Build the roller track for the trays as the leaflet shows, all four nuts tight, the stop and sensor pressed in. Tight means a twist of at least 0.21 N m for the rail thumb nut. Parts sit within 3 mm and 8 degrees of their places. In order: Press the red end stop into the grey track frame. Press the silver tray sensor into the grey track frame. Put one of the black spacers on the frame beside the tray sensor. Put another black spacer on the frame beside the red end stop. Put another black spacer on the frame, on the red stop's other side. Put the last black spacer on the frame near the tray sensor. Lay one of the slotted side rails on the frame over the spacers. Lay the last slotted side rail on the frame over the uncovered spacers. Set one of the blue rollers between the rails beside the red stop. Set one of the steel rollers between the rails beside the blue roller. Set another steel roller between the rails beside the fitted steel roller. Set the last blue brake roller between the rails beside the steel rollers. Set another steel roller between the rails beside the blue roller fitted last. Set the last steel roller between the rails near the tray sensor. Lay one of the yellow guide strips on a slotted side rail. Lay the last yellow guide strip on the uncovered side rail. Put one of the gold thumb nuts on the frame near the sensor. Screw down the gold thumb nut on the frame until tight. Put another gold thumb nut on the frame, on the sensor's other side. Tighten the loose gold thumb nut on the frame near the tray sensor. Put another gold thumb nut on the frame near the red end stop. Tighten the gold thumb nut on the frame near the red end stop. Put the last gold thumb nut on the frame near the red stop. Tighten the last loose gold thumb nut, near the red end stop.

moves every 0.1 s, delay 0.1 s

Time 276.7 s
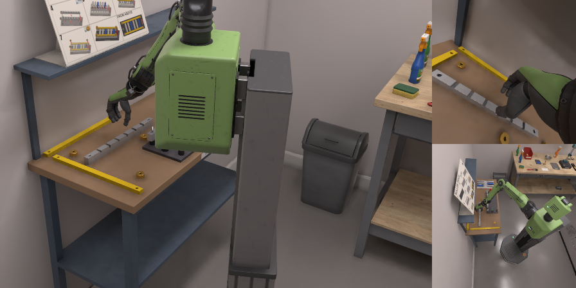C529 R430719676500600500414500550033t515522624i521571625m504571625r488571622e492612651

R500516500e500516500
R500521500e499521500
R499520500e499520500
R499514500e499514500
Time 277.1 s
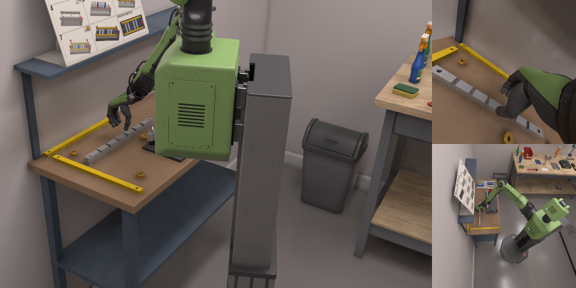C529 R430726676500600500414500550033t515522624i521571625m504571625r488571622e492620651

hold
hold
R501499499
hold
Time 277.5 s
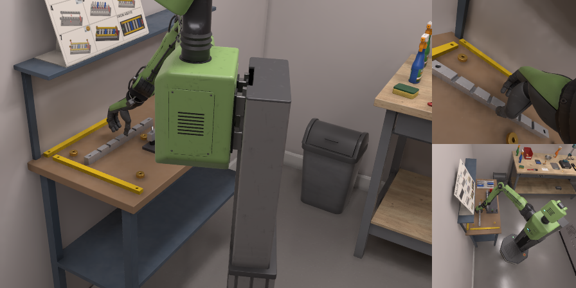C529 R430728676500600500414500550033t515522624i521571625m504571625r488571622e492621651

hold
hold
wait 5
R501500500
hold
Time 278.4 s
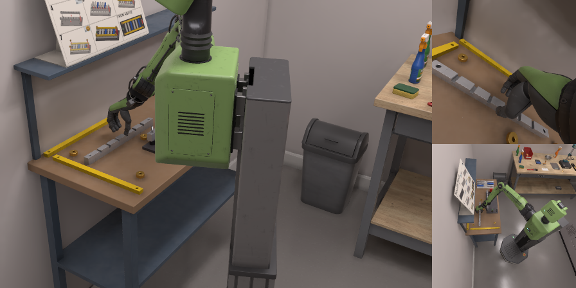C529 R430728676500600500414500550033t515522624i521571625m504571625r488571622e492621651

hold
R500500499
hold
hold
R500505500e501506500
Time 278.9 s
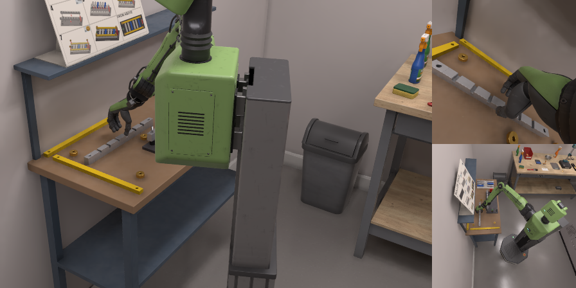C529 R430729676500600500414500550033t515522624i521571625m504571625r488571622e492621651

R500512500e501514500
R500518500e501519500
R499517500e500518500
R499511500e500512500
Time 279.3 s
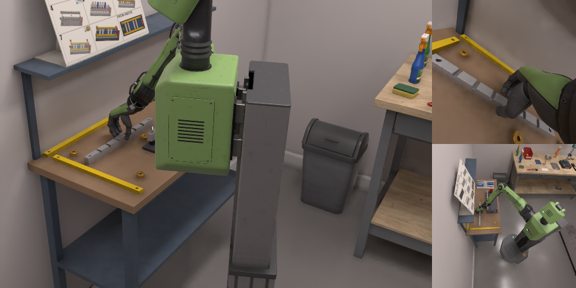C529 R431735676500600500414500550033t515522624i521571625m504571625r488571622e493628651

hold
hold
hold
hold
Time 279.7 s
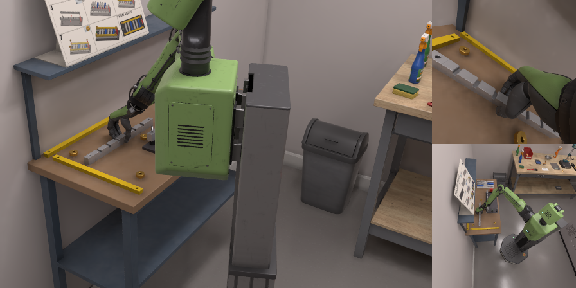C529 R430736676500600500414500550033t515522624i521571625m504571625r488571622e493629651

hold
Rt500505500i500496500m500495500r500495500
hold
Rt500505500i500496500m500495500r500495500
Rt500505500i500496500m500495500r500495500
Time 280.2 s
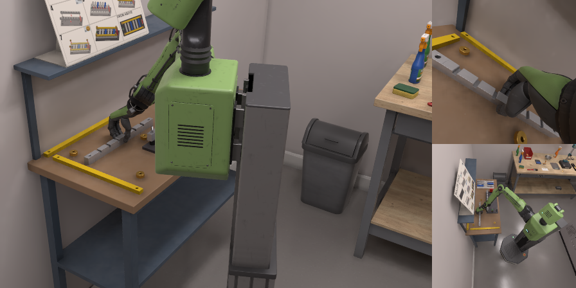C529 R430736676500600500414500550024t515527624i521568625m504566625r488567622e493629651

Rt500504500i500496500m500495500r500495500
Rt500504500i500496500m500495500r500495500
Rt500499500i500496500m500501500r500495500
Rt500499500i500496500m500501500r500500499
Ri500498500
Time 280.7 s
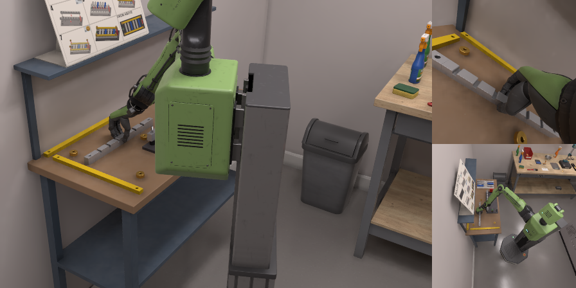C529 R430736676500600500414500550019t515529625i521562625m504563625r488562622e493629651

Rt501509498i500497499m500496499r500498499
R501501500t502517495i499493497m500494498r500499500
Rt502522493i499490496m500493498r500498499
Rt502520494r500497499
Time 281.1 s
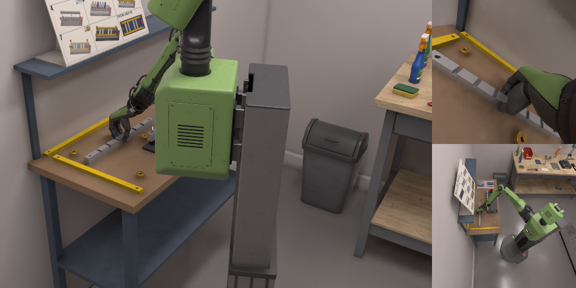C529 R430736676500600500413500550015t515532624i521562625m504562625r488562621e492629651

Ri500490497
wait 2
R500498500
R500493500e501494500
R500485500e502486500
R499477499e501480500
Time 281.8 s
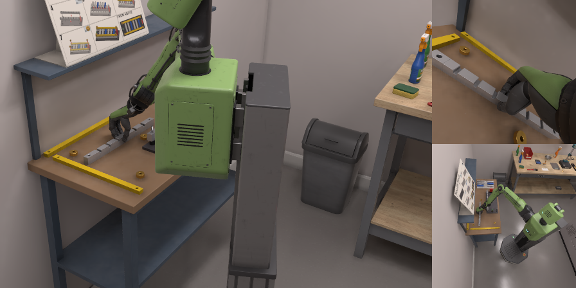C529 R431735676500600500414500550014t516532624i521562625m504562626r488561621e493626651

R500469498t500518493i499488496m501494497e501477500
R500467498500500500500e501478500
R501469499e501478500
R502471499e500478500
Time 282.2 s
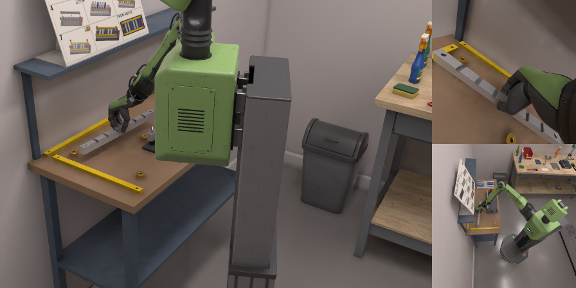C529 R430724676499600500413499550014t516532624i521562625m504562625r488561621e493616651

R503471499e500478500
R503470498t499518494e500478500
R503471498e500478500
R503472498e499477500
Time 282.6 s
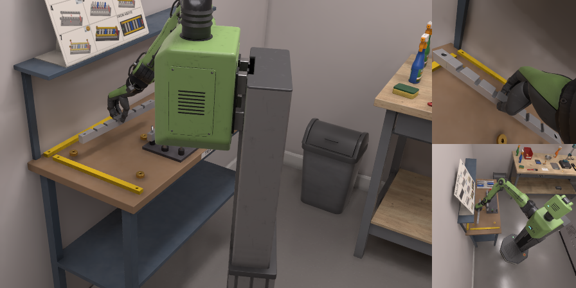C529 R430714676499600500413499550014t516532624i521562625m504562625r488561621e493606651

R503476498e499477500
R502482498e499482500
Re499492500
hold
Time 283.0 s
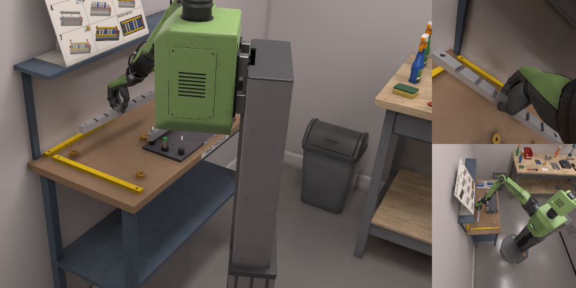C529 R431706676500600500414500550014t516532624i520562625m504561625r488561621e493598651

hold
hold
Rt498518493i500489496
B499500500
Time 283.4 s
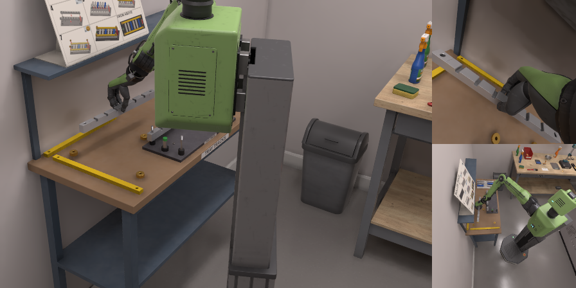C529 R430706676500600500414500550014t515532624i521562625m504562625r488561621e493599651

B492500501
B479500503
B465500506
B453500509
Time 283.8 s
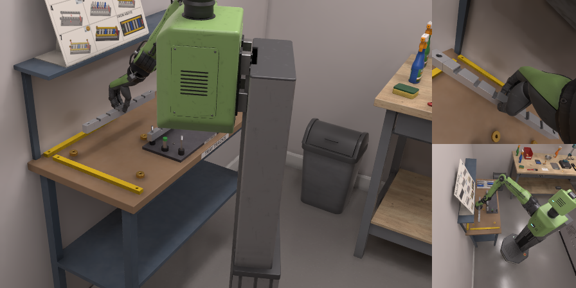C529 R434706675500600500413500550015t514532624i521561625m504562625r487561621e500599650

B444499511
B439499512
B438499511
B440499510
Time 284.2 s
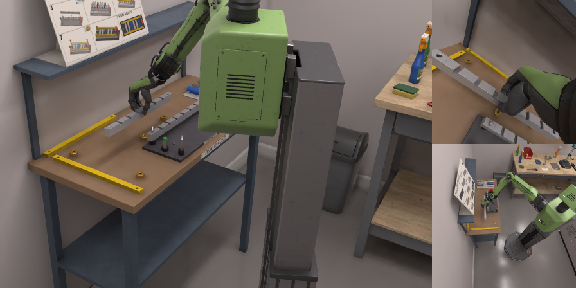C529 R455706671500600500412500547015t514532624i521561625m504562625r487561621e521599648

B446499510
B455500508
B467500505
B480500503
